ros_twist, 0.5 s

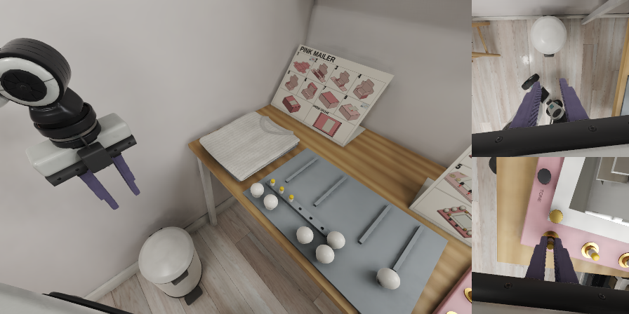R 91 -640 52, 0 0 -100, 79 -62 0, 13. L 319 303 224, 0 0 -100, 86 -51 0, 36. Base. Camera 148 19 586, 67 16 -73, 23 -97 0

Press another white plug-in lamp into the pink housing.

right_twist: {linear: {x: 0.001, y: -0.002, z: -0.018}, angular: {x: 0.00, y: 0.00, z: 0.00}}
right_gripper: {position: 0.000}
left_twist: {linear: {x: 0.000, y: 0.000, z: 0.000}, angular: {x: 0.00, y: 0.00, z: 0.00}}
left_gripper: {position: 0.036}
cmd_vel: {linear: {x: 0.000, y: 0.000}, angular: {z: 0.000}}
